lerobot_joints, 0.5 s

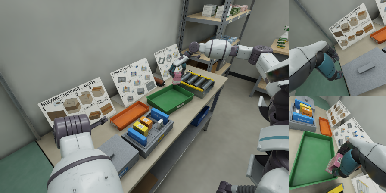R joints 127 72 -102 90 114 -58 -36, 741 -458 1049, 0 -1 -100, 68 74 -1, 52, tips 22 22 153, 29 94 154, 5 94 154. L joints 108 79 -69 105 78 -69 23, 708 499 1125, 0 0 -100, -100 5 0, 48, tips 21 -24 153, 29 -92 155, 6 -92 155. Torso joints 449. Base. Camera 271 635 1671, 48 -65 -59, -80 -60 1
{"right_j1.pos": 127.3, "right_j2.pos": 72.1, "right_j3.pos": -101.6, "right_j4.pos": 90.2, "right_j5.pos": 113.5, "right_j6.pos": -57.6, "right_j7.pos": -35.8, "right_grip.pos": 44, "right_thumb_x.pos": 21.6, "right_thumb_y.pos": 21.6, "right_thumb_z.pos": 153.2, "right_index_x.pos": 29.0, "right_index_y.pos": 94.2, "right_index_z.pos": 154.5, "right_middle_x.pos": 5.3, "right_middle_y.pos": 94.1, "right_middle_z.pos": 154.2, "left_j1.pos": 108.1, "left_j2.pos": 79.5, "left_j3.pos": -68.8, "left_j4.pos": 104.7, "left_j5.pos": 77.9, "left_j6.pos": -69.0, "left_j7.pos": 23.1, "left_grip.pos": 40, "left_thumb_x.pos": 21.4, "left_thumb_y.pos": -24.1, "left_thumb_z.pos": 153.5, "left_index_x.pos": 29.5, "left_index_y.pos": -92.0, "left_index_z.pos": 154.7, "left_middle_x.pos": 6.1, "left_middle_y.pos": -92.3, "left_middle_z.pos": 154.6, "t1.pos": 448.9, "forward.pos": 0.0, "left.pos": 0.0, "turn_left.pos": 0.0}

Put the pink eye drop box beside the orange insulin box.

{"right_j1.pos": 127.6, "right_j2.pos": 72.0, "right_j3.pos": -101.1, "right_j4.pos": 90.0, "right_j5.pos": 113.6, "right_j6.pos": -58.6, "right_j7.pos": -35.5, "right_grip.pos": 31, "right_thumb_x.pos": 24.4, "right_thumb_y.pos": 58.4, "right_thumb_z.pos": 143.1, "right_index_x.pos": 28.9, "right_index_y.pos": 68.6, "right_index_z.pos": 148.6, "right_middle_x.pos": 6.0, "right_middle_y.pos": 79.1, "right_middle_z.pos": 150.3, "left_j1.pos": 108.0, "left_j2.pos": 79.4, "left_j3.pos": -68.8, "left_j4.pos": 104.7, "left_j5.pos": 77.8, "left_j6.pos": -69.0, "left_j7.pos": 23.1, "left_grip.pos": 40, "left_thumb_x.pos": 21.4, "left_thumb_y.pos": -24.0, "left_thumb_z.pos": 153.4, "left_index_x.pos": 29.5, "left_index_y.pos": -92.2, "left_index_z.pos": 154.7, "left_middle_x.pos": 5.7, "left_middle_y.pos": -92.3, "left_middle_z.pos": 154.4, "t1.pos": 448.7, "forward.pos": 0.0, "left.pos": 0.1, "turn_left.pos": 0.0}
